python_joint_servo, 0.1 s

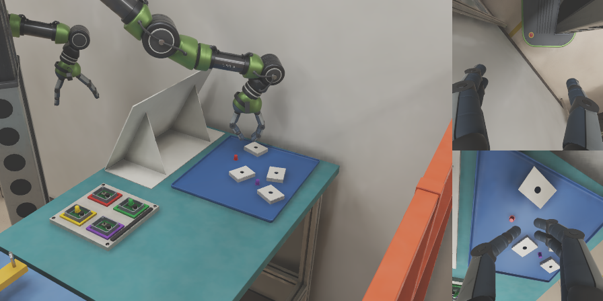R joints 8 37 39 9 -113 15, 598 -279 952, 3 -3 -100, 93 -37 4, 21, tips 0 -20 146, 12 18 147, -12 18 146. L joints -4 -49 124 0 -108 -1, 100 220 945, 12 -1 -99, -99 9 -12, 126, tips 0 75 145, 12 -74 147, -12 -74 147. Torso joints 832. Base. Camera 75 -1545 1695, 29 81 -50, 94 -33 1
right.servo_j([0.135, 0.649, 0.677, 0.153, -1.965, 0.262])
right.gripper.move(0.021)
right.move_thumb(0.000, -0.020, 0.146)
right.move_index(0.012, 0.018, 0.147)
right.move_middle(-0.012, 0.018, 0.146)
left.servo_j([-0.076, -0.859, 2.168, -0.006, -1.883, -0.012])
left.gripper.move(0.126)
left.move_thumb(0.000, 0.075, 0.145)
left.move_index(0.012, -0.074, 0.147)
left.move_middle(-0.012, -0.074, 0.147)
torso.move(0.832)
base.move(0.000, 0.000, 0.000)

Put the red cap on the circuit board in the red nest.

right.servo_j([0.145, 0.524, 0.841, 0.237, -1.948, 0.459])
left.servo_j([-0.078, -0.860, 2.169, -0.005, -1.883, -0.010])
